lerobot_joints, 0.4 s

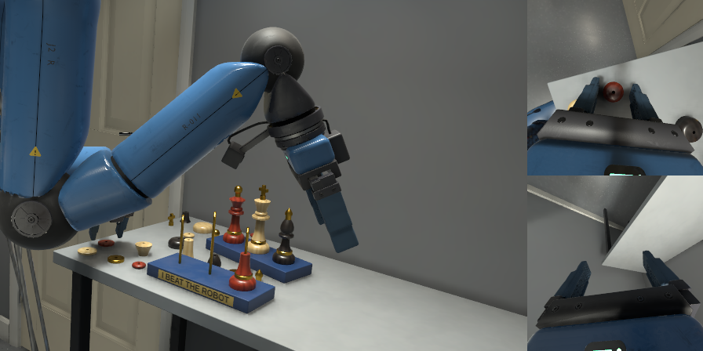R joints 26 -10 144 0 -107 4, 375 -358 281, 41 -20 -89, 49 87 3, 94. L joints 19 -11 98 -26 -77 -108, 353 409 33, 3 47 -88, 100 -5 0, 55. Torso joints 784. Base. Camera -95 -835 467, 58 79 -19, 81 -57 10
{"right_j1.pos": 25.7, "right_j2.pos": -10.2, "right_j3.pos": 144.5, "right_j4.pos": -0.1, "right_j5.pos": -106.9, "right_j6.pos": 4.0, "right_grip.pos": 100, "left_j1.pos": 18.6, "left_j2.pos": -11.2, "left_j3.pos": 98.0, "left_j4.pos": -26.5, "left_j5.pos": -77.0, "left_j6.pos": -107.8, "left_grip.pos": 59, "t1.pos": 784.1, "forward.pos": 0.0, "left.pos": 0.0, "turn_left.pos": 0.0}

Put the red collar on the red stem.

{"right_j1.pos": 25.8, "right_j2.pos": -10.2, "right_j3.pos": 144.5, "right_j4.pos": 0.0, "right_j5.pos": -106.9, "right_j6.pos": 4.0, "right_grip.pos": 100, "left_j1.pos": 18.5, "left_j2.pos": -10.7, "left_j3.pos": 94.9, "left_j4.pos": -26.8, "left_j5.pos": -74.7, "left_j6.pos": -106.5, "left_grip.pos": 16, "t1.pos": 784.1, "forward.pos": 0.1, "left.pos": -0.2, "turn_left.pos": 0.0}
